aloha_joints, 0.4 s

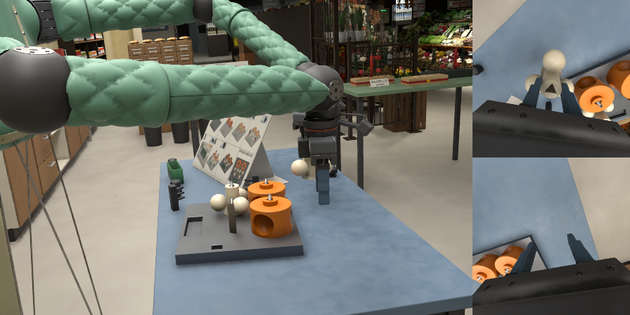R joints 75 38 -85 81 -101 83 -139, 908 -242 1018, 0 0 -100, 2 -100 0, 62. L joints 95 29 -121 81 99 -62 17, 896 171 989, 0 0 -100, -53 -85 0, 37. Torso joints 859. Base. Camera 870 -1137 1354, -14 95 -27, 99 12 -8
[1.657, 0.512, -2.111, 1.416, 1.725, -1.083, 0.288, 0.34, 1.310, 0.668, -1.483, 1.408, -1.768, 1.455, -2.424, 0.57, 0.859, 0.000, 0.000, 0.000]

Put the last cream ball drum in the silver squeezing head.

[1.726, 0.492, -2.102, 1.582, 1.712, -1.112, 0.348, 0.00, 1.311, 0.669, -1.483, 1.408, -1.768, 1.456, -2.424, 0.57, 0.858, 0.000, 0.000, 0.000]
